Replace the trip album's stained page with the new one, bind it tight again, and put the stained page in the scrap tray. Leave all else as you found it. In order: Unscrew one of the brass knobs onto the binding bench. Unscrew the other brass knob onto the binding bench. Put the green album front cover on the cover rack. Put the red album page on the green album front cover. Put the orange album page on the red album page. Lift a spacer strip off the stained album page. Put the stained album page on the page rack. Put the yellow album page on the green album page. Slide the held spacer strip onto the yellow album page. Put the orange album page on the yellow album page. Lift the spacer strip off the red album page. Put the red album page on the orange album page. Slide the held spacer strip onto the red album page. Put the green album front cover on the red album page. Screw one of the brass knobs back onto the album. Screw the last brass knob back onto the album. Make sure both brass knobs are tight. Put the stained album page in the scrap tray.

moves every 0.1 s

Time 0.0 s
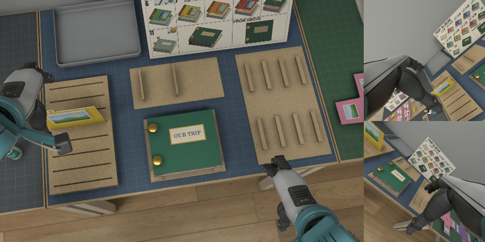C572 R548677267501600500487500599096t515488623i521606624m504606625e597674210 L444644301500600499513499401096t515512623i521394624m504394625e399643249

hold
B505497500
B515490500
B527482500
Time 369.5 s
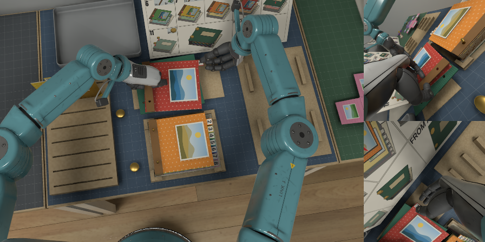C572 R521734368416554496554584503015t515531624i521562625m504562625e559685297 L479733350498599515400499492008t518470607i518437608m507455564e411678288

L500495499
R500500500
hold
hold
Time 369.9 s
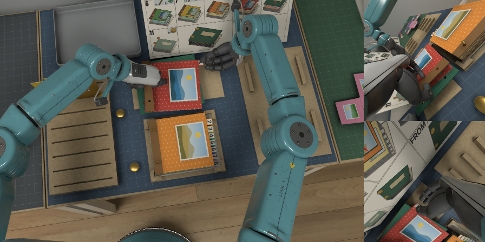C572 R521734368416554496554584503015t515531624i521562625m504562625e559685297 L479732349498599515400499492008t518470607i518437608m507455564e411676288

L500497497
L500494494
L499491491
L499489487499499500500
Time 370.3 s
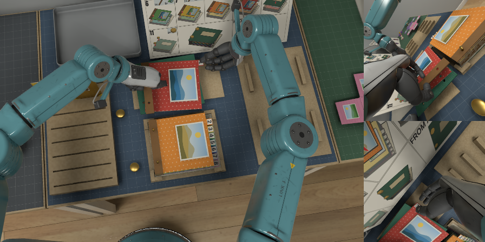C572 R521734368416554496553584503015t515531624i521562625m504562625e559685297 L479730347498599515400499492008t518470607i518437608m507455564e408675289

L499487483
L498486479
L496489475500499500500
L494491473e474484496
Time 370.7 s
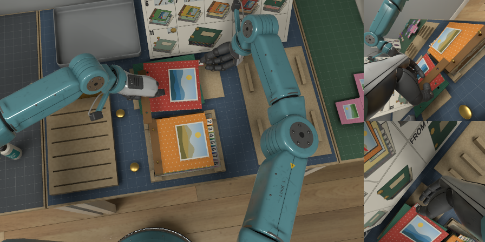C572 R521734368416554496553584503015t515531624i521562625m504562625e559685297 L477724337498599514401499490008t518470607i518437608m507455564e399670288

L493493472
L491495473499499500500
L490496475
L488497477499499500500
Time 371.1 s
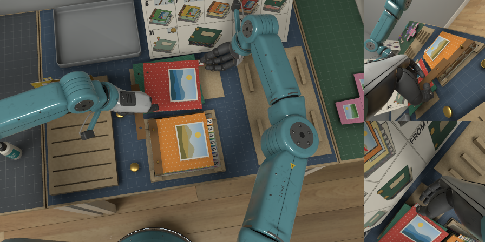C572 R521734368416554496553584503015t515531624i521562625m504562625e559685297 L473722326497599514401499489008t518470606i518437608m507455564e389664286

L485498478499499500500t498498499
L481499478
R498500500 L478500479500499500500e475492488
R496500500500501500500 L477501480
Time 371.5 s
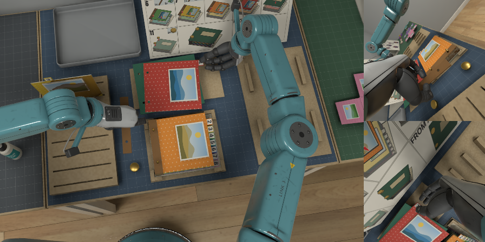C572 R520734368416553496553585503015t515531624i521562625m504562625e559685297 L465722317497599514401499487008t517470607i518438608m507455564e378662282

R494500500501502501500 L477500482499499500500
R492501500 L477500485
R492501499500502500500 L479499489
R492501499500502500500 L483499492500499500500
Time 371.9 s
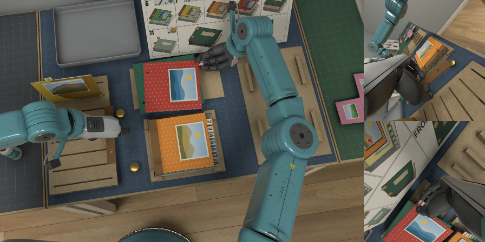C572 R517734368415553499553585502015t515531624i521562625m504562625e559685296 L456721311498599514401499486008t517470607i518438608m507455564e368661276

R494501500 L487499494
R496500500 L491500496
R497500500 L495500498
hold
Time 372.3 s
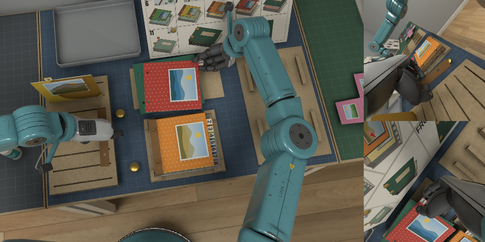C572 R515734368415553499553585502015t515531624i521562625m504562625e559686296 L452721309498599514401500485008t517470607i518438608m507455564e364661273

hold
hold
Rt500505500i500496500m500495500
hold
Rt500505500i500496500m500495500
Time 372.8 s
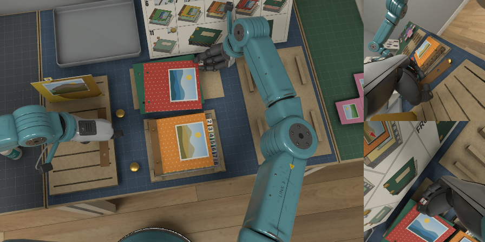C572 R515734368415553499553585501008t515535624i521558625m504558625e559686296 L452721309497599514401499485008t517470607i518438608m507455564e364661273

Rt500505500i500495500m500495500
Rt500505500m500495500
Rt500505500i500495500m500494500
Rt500500499m500499500
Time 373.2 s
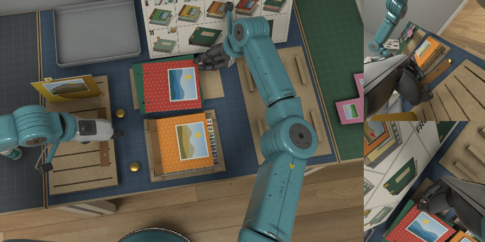C572 R515734368415553499553585502000t515538625i521555626m504553626e559686296 L452721310497599514401499485008t517470607i518438608m507455564e365661273

Rt500505498i500497499m500498499
Rt501510496i500495497m500498497 Lt501497498i501505498
Rt501514496i499494497m500496498
Rt501512496
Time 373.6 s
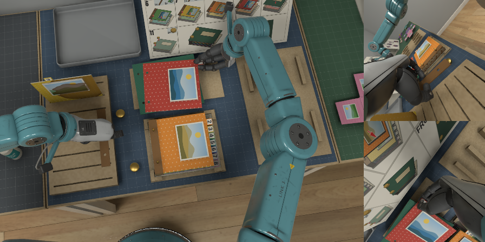C572 R515734368415553499553585501000t515541624i521554625m504553626e559686296 L452721309497599514401499485008t517470607i518438608m507455564e365661273

Rm500496498
Ri500493497
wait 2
R502500501
R503500501
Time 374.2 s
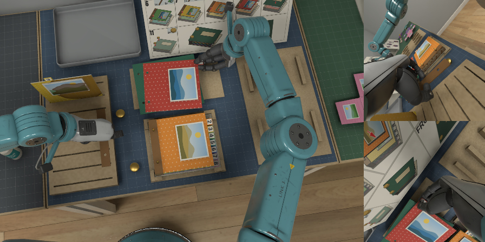C572 R516734368415553499553585501000t515541624i521554625m504553625e559686296 L452721309497599514401499485008t518470607i518438608m507455564e365661273

R505500502
R506500502
R507500503
R507500503500499500500
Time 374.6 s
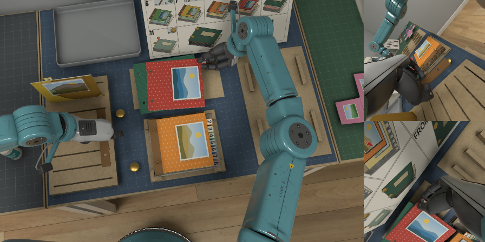C572 R518734369415553499553585501000t515541624i521554625m504553625e558685296 L452721309497599514401499485008t518470607i518438608m507455564e365661273

R506500503
R506500502
R505500502500499499500
R504500502
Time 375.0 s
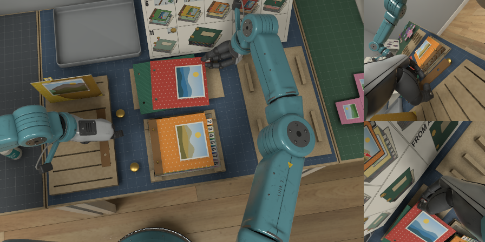C572 R521734370415553498553585502000t515541624i521554625m504553625e557684297 L452721309497599514401499485008t518470607i518438608m507455564e365661273

hold
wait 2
Rt501505498i500496499m500498499
Rt500499500i500499500m500499500
Ri500501500m500501500
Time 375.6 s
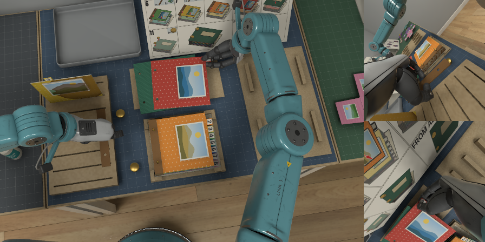C572 R521734371415553498553585502000t515539624i522555625m504554626e556684298 L452721309497599514401499485008t518470607i518438608m507455564e365661273

Rt500499500i500502500m500502500
Rt500498500i500503500m500503500
Rt500497500i500503500m500503500
Rt500494500i500506500m500506500
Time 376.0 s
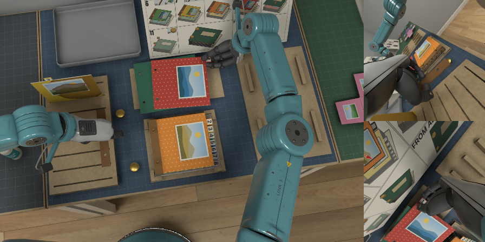C572 R521734371415553498553585502006t515537624i522558625m504557626e556684298 L452721309497599514401499485008t518470607i518438608m507455564e365661273

hold
hold
Rt500498500i499500500
hold
Ri500499500m501500500
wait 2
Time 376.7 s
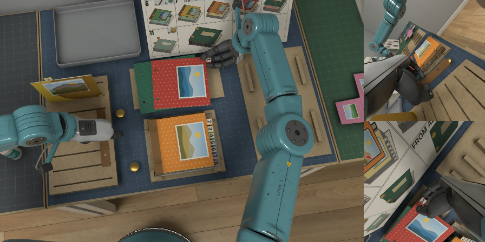C572 R521734371415553498553585502014t515532624i521561625m504561626e556684298 L452721309497599514401499485008t518470607i518438608m507455564e365661273

R498500498
R496500495500500501500
R494501492499499501500
R493501489499499502500e513503495
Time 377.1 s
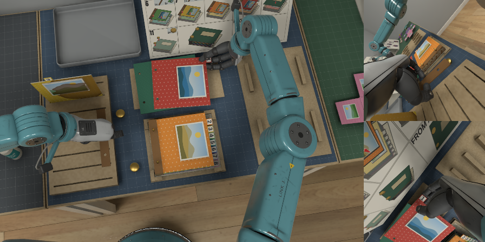C572 R520734369415552497552585502014t515532624i521561625m504561626e558685296 L452721309497599514401499485008t518470607i518438608m507455564e365661273

R494500487499499502500 Le501496501
R496500486500498501500
R497500485500498501500
R498500486500498501500
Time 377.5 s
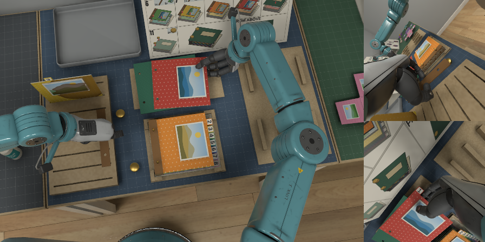C572 R517734363414551495551586503014t515532624i521561625m504561626e565687293 L452721309497599514401499485008t518470607i518438608m507455564e365660274

R500500488
R501500492500499501500
R501499496499499502500
R500498498499499504500
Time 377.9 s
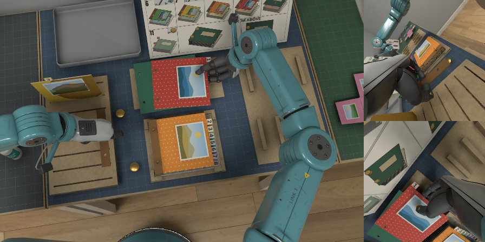C572 R517734359413550494549587504014t515532624i521561625m504561626e569688291 L452721309497599514401499485008t518470607i518438608m507455564e365660274

R501497500500500506500
R502497500500500507500
R502497500499500508500
R501497501499500509500
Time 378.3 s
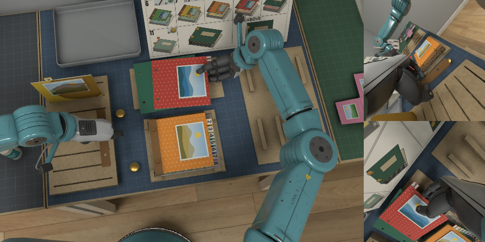C572 R518732359409541493541591503014t515532624i521561625m504561626e570689290 L452721309497599514401499485008t518470607i518438608m507455564e365660274

R500498500499500509500
R500497500500500508500
R500498500500500506500
R500499500499500505500
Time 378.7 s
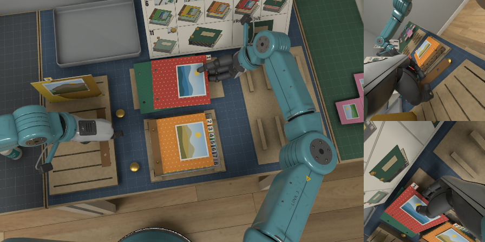C572 R518731359405530493530595503014t515532624i521561625m504561626e570691289 L452721309497599514401499485008t518470607i518438608m507455564e365660274

R500499500
hold
hold
hold
Rt500502500i500498500m500497500
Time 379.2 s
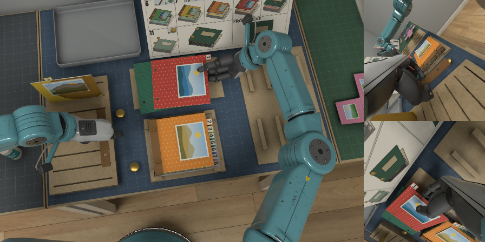C572 R518730359404527493527596502014t515532624i521561625m504561626e569691289 L452721309497599514401499485008t518470607i518438608m507455564e365660274

Rt500504500i500495500m500495500
Rm500494499
Rt500504500i500495500m500494499
Rt500503500i500495500m500495500
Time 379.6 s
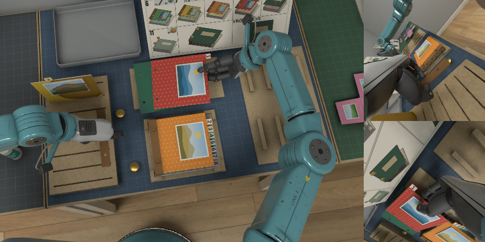C572 R518730359404528493527596502005t515536624i521557625m504556625e569691289 L452721309497599514401499485008t518470607i518438608m507455564e365660274

Rt500503500i500495500m500496500
Rt500500499i500498500m499500500
Rt502516494i499490496m500495497
Rt504532484i498481489m501490494
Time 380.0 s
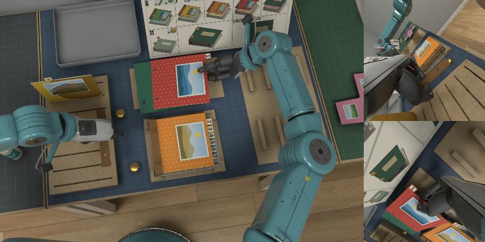C572 R518730359404528493527596502001t515537624i521553626m504554625e569691289 L452721309497599514401499485008t518470607i518438608m507455564e365660274

Rt506541476i497474484m501486492
Rm501486492
Ri498474485
hold
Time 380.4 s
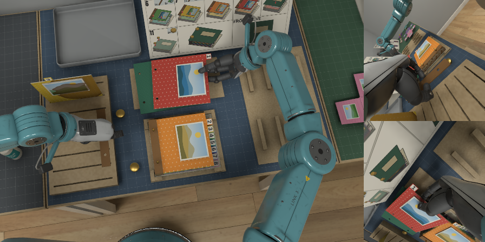C572 R518730359404528493527596502000t515540623i521553625m501553625e569691289 L452721309497599514401499485008t518470607i518438608m507455564e365660274

R500500500500500501500m504486492
R500500500500500502500
R500499500499500503500
R500498500499500505500
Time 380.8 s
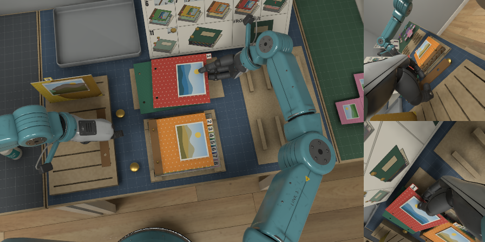C572 R518730359403525493525597501000t515540623i521553625m506553625e569691289 L452721309497599514401499485008t518470607i518438608m507455564e365660274

R501497500499500506500
R502495498499499505500
R503492493499499505500
R505490488499499504500
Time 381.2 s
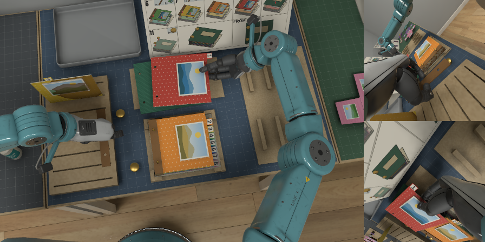C572 R518728358402517492517598500000t516540623i521553625m506553625e570692288 L452721310497599514401499485008t518470607i518438608m507455564e365660274

R505492484500499503500
R504494482500499502500
R503496480
R503497480500499501500e517497485
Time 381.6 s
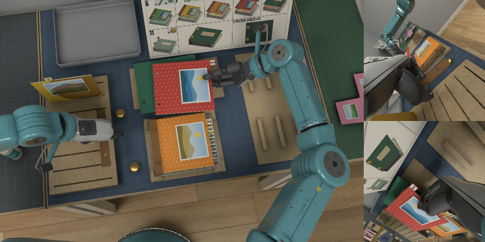C572 R520725350402515491515599500000t516540623i521553625m506553625e577693282 L452721310497599514401499485008t518470607i518438608m507455564e365660274

R503497480500498501500
R503498480
R502499480
R503499479499499500500
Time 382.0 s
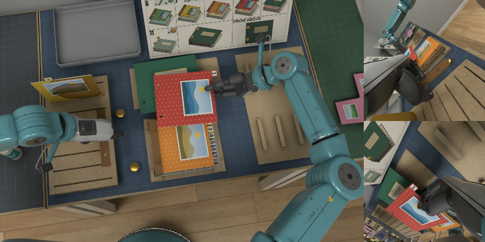C572 R521724343402514489514599501000t516540623i521553625m506553625e584691275 L452721309497599514401499485008t518470607i518438608m507455564e365660273

R503499479499498501500t505537478m499485491
R503499479500498501500
R502499480
R501499480500499500500
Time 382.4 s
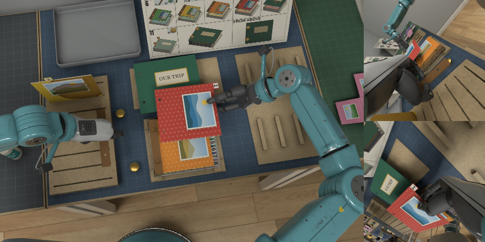C572 R522724333402513487513599501000t515540623i521553625m502553624e590690269 L452721310497599514401499485008t518470607i518438608m507455564e365660273

R501500479
R500500479500499500500
R498501480
R496501481
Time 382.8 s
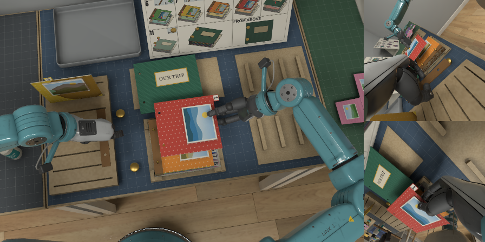C572 R522724324402514486514599501000t515540623i520553625m502553624e594687262 L452721309497599514401499485008t518470607i518438608m507455564e365660273

R495501483500499501500
R495502485500499500500
R494502488500499499500
R494503492500499499500
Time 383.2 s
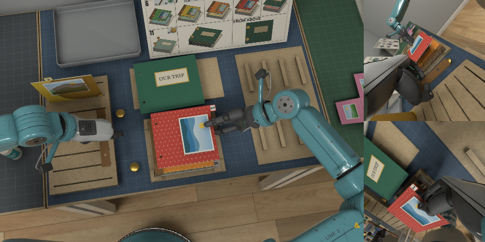C572 R519724317402514485514599501000t515540623i520553625m502553624e597685259 L452721309497599514401499485008t518470607i518438608m507455564e365660273

R495503495500499499500
R496502497
hold
hold
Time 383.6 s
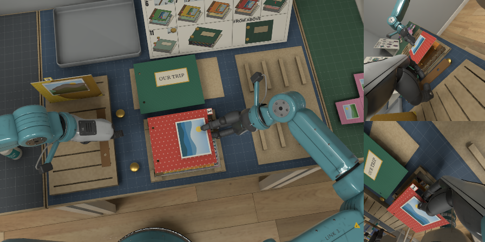C572 R518725316402515485515599501000t515540623i520553625m502553624e597685258 L452721309497599514401499485008t518470607i518438608m507455564e365660273

hold
R500501500501500499500
R499501500501500498500
R499501500502501498500
R499501500502501498500
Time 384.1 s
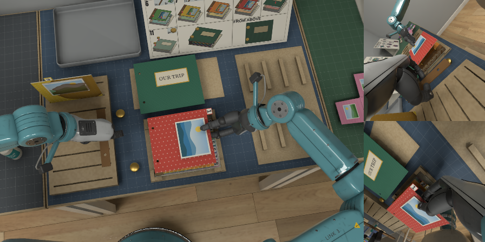C572 R518726316403517485517599503000t515540623i520553625m502553624e597685258 L452721310497599514401499485008t518470607i518438608m507455564e365660273

R500501500502500498500
R500501500502500498500
R500501500502501498500
R499501501502501498500
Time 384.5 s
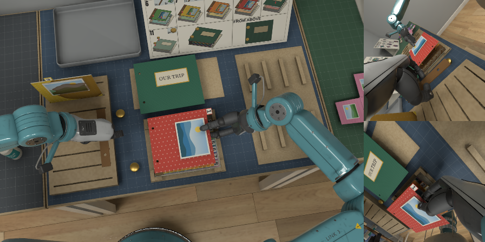C572 R517726316403520487520598506000t515540623i520553625m502553624e597684258 L452721310497599514401499485008t518470607i518438608m507455564e365660273

Rt504537478m503485491
hold
hold
R500500499500500499500
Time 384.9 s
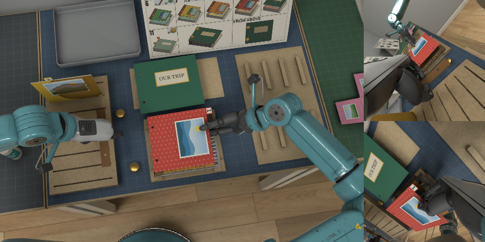C572 R517726316403522487521598507000t515540623i521553625m505553625e597685258 L452721309497599514401499485008t518470607i518438608m507455564e365660273

R500500499500500498500
R500500500500500497500
R500500500500500496500
R500500500500500497500
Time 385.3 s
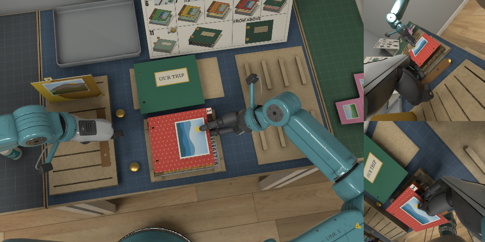C572 R517727316404526487525597507000t515540623i521553625m505553625e597684259 L452721310497599514401499485008t518470607i518438608m507455564e365660273

R499500500501500497500
R499499499501500497500
R499499500500500497500
R500500500500500498500
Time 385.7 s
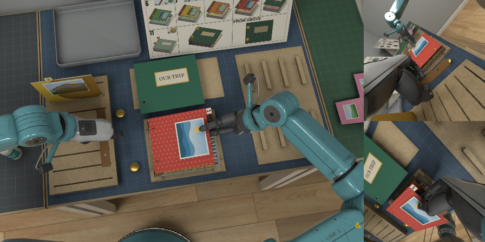C572 R517727316405530487529595507000t515540623i521553625m505553625e596684259 L452721309497599514401499485008t518470607i518438608m507455564e365660273

hold
hold
R500499500500500498500
R499499500499500497500
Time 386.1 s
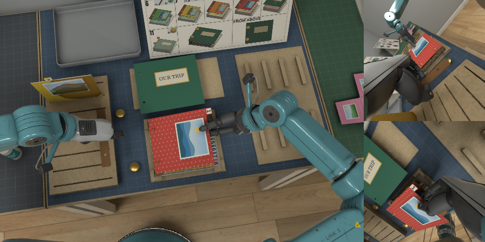C572 R517727316406532488531595507000t515540623i521553625m505553625e596684259 L452721309497599514401499485008t518470607i518438608m507455564e365660273

R498499500499500496500
R499500500499500496500
hold
hold
